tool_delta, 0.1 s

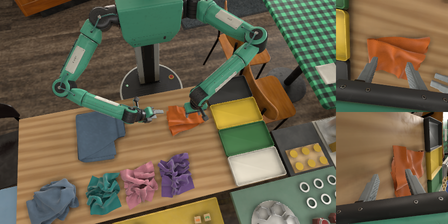R -18 1240 540, 70 64 32, 62 -77 15, 56. L 176 1149 505, 0 100 0, -97 0 -24, 60. Base. Camera 1293, 3 91 41, 100 -3 0

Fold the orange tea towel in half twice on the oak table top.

R500500500500500500500 L486505508500500503493 B500500500
